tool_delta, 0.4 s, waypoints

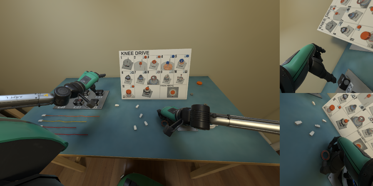R 107 447 248, -1 100 1, -46 -2 89, 29, tips 16 16 107, 16 77 107, 6 44 74, -10 40 66, -22 40 59. L -254 318 450, -7 70 71, -51 59 -63, 69, tips 15 12 123, 15 -101 125, 7 -43 75, -10 -40 66, -21 -39 60. Base. Head 22 36. Camera 451, -3 68 74, 100 5 0

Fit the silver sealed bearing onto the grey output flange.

R500499510500500500500t499500500i500500500m500500500r500500500l500500500 L500500500500500500501t500500500i500496499m500500500r500500499l500500500 B500500500
